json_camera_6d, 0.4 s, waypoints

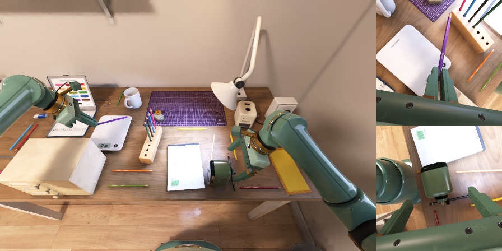R 159 128 526, -38 59 72, 3 -76 64, 104. L -373 -11 599, 37 42 83, 49 67 -56, 6. Base. Head 0 50. Camera 626, 0 -64 -77
{"right": {"position": [0.159, 0.128, 0.526], "rotation": [-0.926, -0.265, -0.271, 0.031, -0.765, 0.643], "gripper": 0.104}, "left": {"position": [-0.373, -0.011, 0.599], "rotation": [0.790, -0.612, -0.039, 0.492, 0.670, -0.556], "gripper": 0.006}, "base": [0.000, 0.000, 0.000], "head": [0.001, 0.873]}

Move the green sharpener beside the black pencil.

{"right": {"position": [0.159, 0.128, 0.526], "rotation": [-0.925, -0.265, -0.271, 0.031, -0.765, 0.643], "gripper": 0.104}, "left": {"position": [-0.339, -0.069, 0.506], "rotation": [0.818, -0.565, -0.109, 0.407, 0.702, -0.584], "gripper": 0.000}, "base": [0.000, 0.000, 0.000], "head": [0.001, 0.873]}
